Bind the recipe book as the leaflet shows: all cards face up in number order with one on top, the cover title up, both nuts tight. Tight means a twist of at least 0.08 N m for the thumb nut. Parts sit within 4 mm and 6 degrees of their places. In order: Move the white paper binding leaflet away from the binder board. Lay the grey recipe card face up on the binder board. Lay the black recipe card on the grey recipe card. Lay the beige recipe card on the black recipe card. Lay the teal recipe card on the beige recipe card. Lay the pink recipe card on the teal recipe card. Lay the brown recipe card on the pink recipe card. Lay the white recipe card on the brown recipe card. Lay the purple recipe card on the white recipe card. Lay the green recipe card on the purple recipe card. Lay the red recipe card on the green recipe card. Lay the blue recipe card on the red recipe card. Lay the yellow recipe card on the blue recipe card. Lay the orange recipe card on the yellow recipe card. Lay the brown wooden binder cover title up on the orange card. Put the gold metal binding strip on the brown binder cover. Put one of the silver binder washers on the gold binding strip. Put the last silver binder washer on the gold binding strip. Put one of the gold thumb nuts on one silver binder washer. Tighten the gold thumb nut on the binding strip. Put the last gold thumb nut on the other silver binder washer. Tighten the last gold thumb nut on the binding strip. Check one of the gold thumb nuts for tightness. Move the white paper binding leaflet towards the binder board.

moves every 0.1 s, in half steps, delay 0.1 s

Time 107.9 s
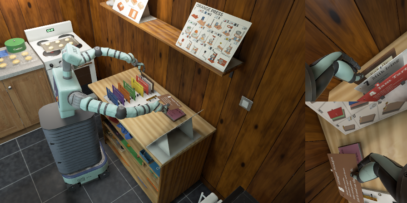C540 R545810602546511588511598482000t513536603i515545604m502543604e456767535 L485799708517598492422508437011t513472604i517450605m503449605e385746706

R503538522t500522489i498488494 L496518499
R498526518i497490496 L496504501
R496514511500502500500
Ri500486493m502492496
hold
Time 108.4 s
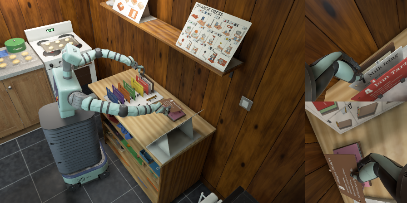C540 R548821606549515586507598479000t513536603i517545604m502544604e457773545 L485804708517598492422508437011t513472604i517450605m503449605e385749706

L496498499
Ri497489495m500490495
hold
hold
hold
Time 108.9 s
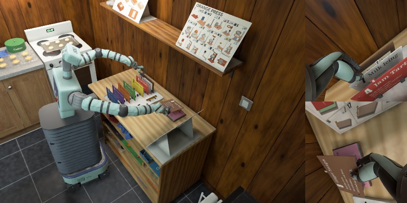C540 R548821606550515586507598479000t513535603i521544604m503545605e457773545 L485805708517598492422508437011t513472604i517450605m503449605e385749706

hold
R493492502
hold
R494494500
hold
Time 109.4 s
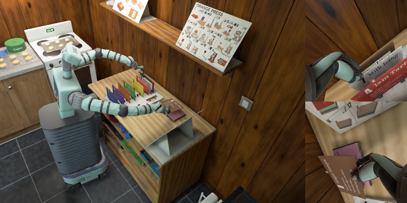C540 R547820606550515586507598479000t513535603i520544604m502544605e457773545 L485805708517598492422508437011t513472604i517450605m503449605e385749706

hold
R494496498 L496496499
R492496493t501522489i496488494m502490494 L498496495501502498500 B501499502
R489494483500502500500 L502496488 B502497507
R487496472500506500500 L506498483500504500500 B503496511
R486496463501506498500 L507496475500506500500 B504494514
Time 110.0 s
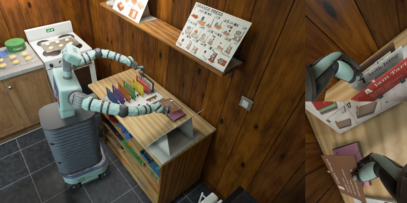C540 R547820606549515586507598479000t513535603i517544604m503544605e458772543 L485804708518598492423509437011t513472604i517450605m503449605e385749705

R482496457501506498500t502521489i501486493e495480457 L509496471500508500500e515500482 B505493517
R480496453500508500500 L511496468500508500500 B505492519
R480494453499508502500 L509498467500508500500 B505492520
R480494455500506500500 L508496471500508500500 B505492519
R480496461500506500500 L507496475500508500500 B505493517
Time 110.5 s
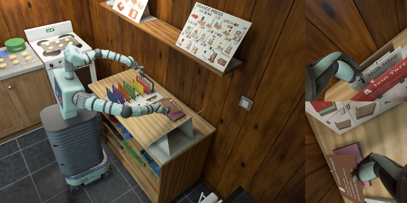C540 R547820605550515585507598479000t513535603i514544604m504543604e464766535 L485804708517598492422509438011t513472604i517450605m503449605e385749703

R482496467500506500500 L504498478500506500500 B505494515
R487494476500504500500 L502498483 B503495512
R492494485m500493496 L500498491498502499500 B502497507
hold
hold
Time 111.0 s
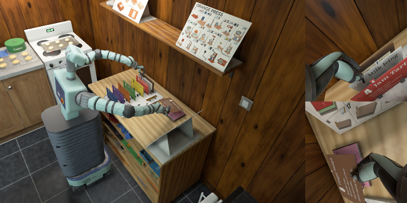C540 R547820605550514586507598480000t513535603i514545604m503543604e468762532 L485805708517598492422508438011t513472604i517450605m503449605e385750701

hold
R501496498500496496500t501521489i502485492 L496506500497500496500
R509498496500492491500 L496516498494500495500
R516500495500488487500 L496524498494500495500
R520500492502484483500i499488493 L496528498496500495500
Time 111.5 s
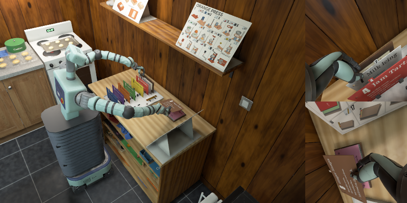C540 R549820605546513588512597480000t513535603i518544603m502543604e468764532 L485807708520597489423508437011t513472604i517450605m503449605e385751702

R515500492502486483500 L496526500
R510498494502490487500t501523488i498489494 L496516500
R504496497 L496506500
hold
hold
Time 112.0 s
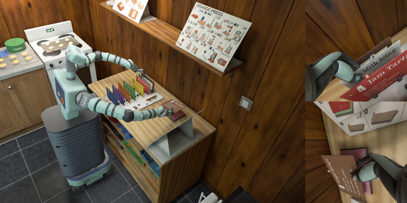C540 R553821603539507592523596483000t513535603i520544603m502543604e468773533 L485813708521597488423509437011t513472604i517450605m503449605e385755703

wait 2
R496496500
hold
R496492500
R497490501499500502500
R497490501501498507500
R495492502503498511500
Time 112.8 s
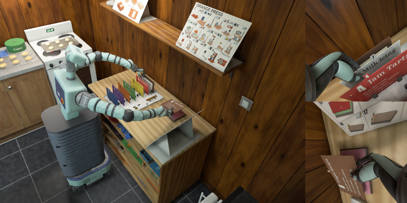C540 R553821603539508592523596482000t513535603i521543603m502543604e468772533 L485813708521597488423509437011t513472604i517450605m503449605e385755703

R495494502504498513500
R496496500503496515500
R496496500503498513500
R496496503503498508500
hold
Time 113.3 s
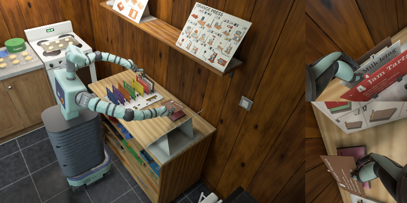C540 R552821604536509593511598486000t513535603i521543603m502544604e468773535 L485813708521597488423509437011t513472604i517450605m503449605e385755703

R496494500t502523488i496488494m502491495
hold
Lm501500500
hold
hold
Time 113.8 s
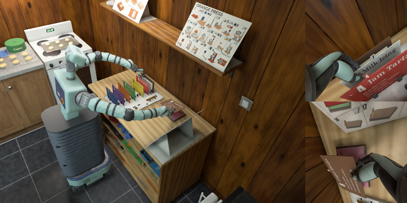C540 R552821604535509593509599486000t513535603i520543603m504544604e468774536 L485813708521597488423509437011t513472604i517450605m503449605e385755703

hold
hold
R497496501
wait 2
Rt503523488m500491496
hold
Rt503522489m500492496
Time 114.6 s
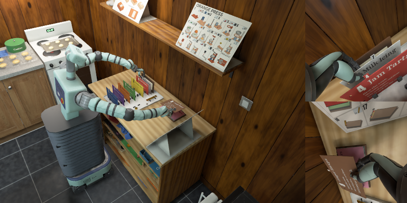C540 R552821604535509593509599486000t513535603i520543603m505544604e468774536 L485813708521597487423509437011t513472604i517450605m504449605e385755703

Rt502520490i497490495m499493496
Rt502518491i497491495
Rt502517492i498492496m499494497
Rt502516493i499492497
Rt502515493
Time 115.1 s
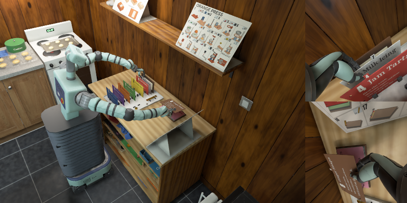C540 R552821604535509593509599486000t514535603i517545603m504543604e468774536 L485813708521597488423509437011t513472604i517450605m504449605e385755703

hold
Rt501514494i499492496
hold
hold
hold
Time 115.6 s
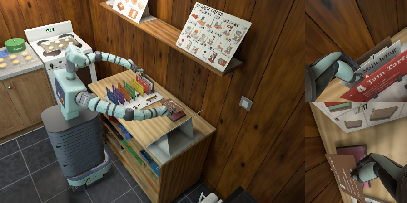C540 R552821604535509593509599486000t514535603i517545604m504543604e468774536 L485813708521597487423509437011t513472604i517450605m504449605e385755703

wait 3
Rt501514494i500493497m500496498
hold
hold
R497498501500500496500
R497502501502500492500
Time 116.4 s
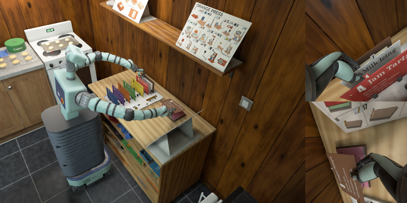C540 R552821604535509593510599486000t514535603i517545604m504543604e468774536 L485813708521597488423509437011t513472604i517450605m504449605e385755703

R495508502504498488500
R495512502505498487500t500514494
R497512501505498487500
R496514500505500491500
R496512500503500495500
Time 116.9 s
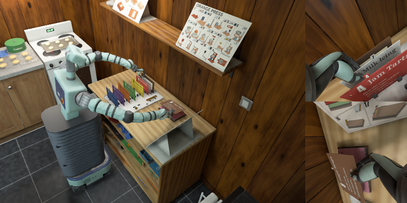C540 R553824604534503594521597490000t514535603i517545604m504543604e467778535 L485813708521597487423509437011t513472604i517450605m504449605e385755703

R496512500
R496510500
R496506500
hold
hold
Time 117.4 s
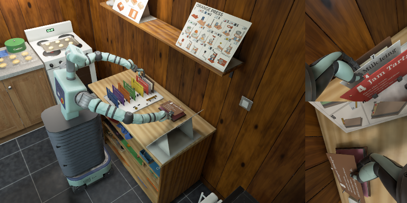C540 R552828604534501594522597491000t514535603i517545604m504543604e466782536 L485813708521597487423509437011t513472604i517450605m504449605e385755703

hold
hold
hold
R496502500501500498500t500516492i500491496m500495497
R496512500505500496500t501517492m500494497
R496514500506500496500t501518492i500490496
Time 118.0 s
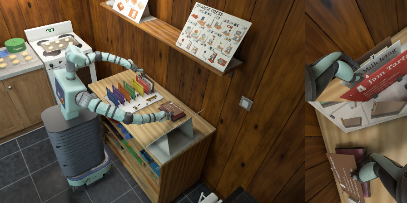C540 R552829604534501594522597491000t513535603i517545603m504543604e466783536 L485813708521597488423509437011t513472604i517450605m504449605e385755703

R496512498505502496500t500513495i500492497m500495498 Lt500497500i500503500m500503500
R496508500t500505498i500497499m500499499 Lt500495500i500505500m500505500
Rt500500499i500501500m500502500
Rt500500499i500502500m500504500 Lt500495500i500506500m500505500
Rt499500500i500502500 Lt500496500i500505500m500505500
